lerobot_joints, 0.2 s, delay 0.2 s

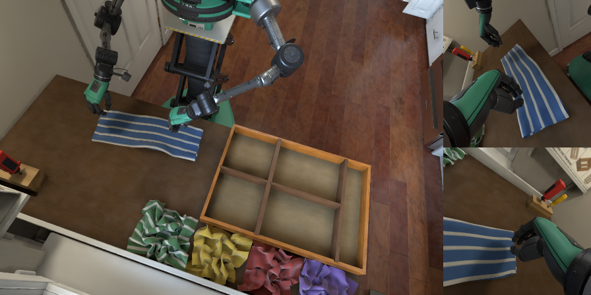R joints 24 33 -27 112 12 -85 47, 511 -211 853, 1 0 -100, 97 -25 1, 8, tips 15 36 124, 21 58 125, 4 58 125, -13 59 121, -28 61 109. L joints 67 47 -75 95 97 -58 -48, 472 99 852, 0 0 -100, -10 100 0, 8, tips 15 -36 124, 21 -58 125, 4 -59 125, -13 -59 122, -28 -61 109. Torso joints 265. Base. Camera 1002 366 1764, -47 -8 -88, -30 95 7
{"right_j1.pos": 24.1, "right_j2.pos": 33.2, "right_j3.pos": -26.6, "right_j4.pos": 112.0, "right_j5.pos": 12.4, "right_j6.pos": -84.8, "right_j7.pos": 47.0, "right_grip.pos": 8, "right_thumb_x.pos": 15.4, "right_thumb_y.pos": 35.5, "right_thumb_z.pos": 124.0, "right_index_x.pos": 21.3, "right_index_y.pos": 58.2, "right_index_z.pos": 125.1, "right_middle_x.pos": 4.1, "right_middle_y.pos": 58.4, "right_middle_z.pos": 124.9, "right_ring_x.pos": -12.6, "right_ring_y.pos": 58.5, "right_ring_z.pos": 121.4, "right_little_x.pos": -28.0, "right_little_y.pos": 61.3, "right_little_z.pos": 109.4, "left_j1.pos": 66.7, "left_j2.pos": 47.4, "left_j3.pos": -74.9, "left_j4.pos": 94.5, "left_j5.pos": 97.0, "left_j6.pos": -57.5, "left_j7.pos": -48.1, "left_grip.pos": 8, "left_thumb_x.pos": 14.9, "left_thumb_y.pos": -35.8, "left_thumb_z.pos": 124.0, "left_index_x.pos": 20.8, "left_index_y.pos": -58.2, "left_index_z.pos": 125.3, "left_middle_x.pos": 3.9, "left_middle_y.pos": -58.7, "left_middle_z.pos": 124.9, "left_ring_x.pos": -12.9, "left_ring_y.pos": -58.7, "left_ring_z.pos": 121.5, "left_little_x.pos": -27.6, "left_little_y.pos": -60.8, "left_little_z.pos": 109.4, "t1.pos": 265.3, "forward.pos": 0.0, "left.pos": 0.0, "turn_left.pos": 0.0}

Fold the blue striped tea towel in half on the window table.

{"right_j1.pos": 24.1, "right_j2.pos": 33.2, "right_j3.pos": -26.6, "right_j4.pos": 111.9, "right_j5.pos": 12.4, "right_j6.pos": -84.9, "right_j7.pos": 47.0, "right_grip.pos": 8, "right_thumb_x.pos": 15.4, "right_thumb_y.pos": 35.3, "right_thumb_z.pos": 124.1, "right_index_x.pos": 21.5, "right_index_y.pos": 58.1, "right_index_z.pos": 125.2, "right_middle_x.pos": 4.1, "right_middle_y.pos": 58.4, "right_middle_z.pos": 124.9, "right_ring_x.pos": -12.6, "right_ring_y.pos": 58.6, "right_ring_z.pos": 121.4, "right_little_x.pos": -27.9, "right_little_y.pos": 61.3, "right_little_z.pos": 109.3, "left_j1.pos": 66.7, "left_j2.pos": 47.4, "left_j3.pos": -74.9, "left_j4.pos": 94.4, "left_j5.pos": 97.0, "left_j6.pos": -57.6, "left_j7.pos": -48.2, "left_grip.pos": 8, "left_thumb_x.pos": 14.8, "left_thumb_y.pos": -35.6, "left_thumb_z.pos": 124.1, "left_index_x.pos": 20.7, "left_index_y.pos": -57.5, "left_index_z.pos": 125.3, "left_middle_x.pos": 3.9, "left_middle_y.pos": -58.8, "left_middle_z.pos": 124.9, "left_ring_x.pos": -12.8, "left_ring_y.pos": -58.2, "left_ring_z.pos": 121.6, "left_little_x.pos": -27.5, "left_little_y.pos": -60.9, "left_little_z.pos": 109.4, "t1.pos": 265.3, "forward.pos": 0.7, "left.pos": 0.0, "turn_left.pos": 0.0}
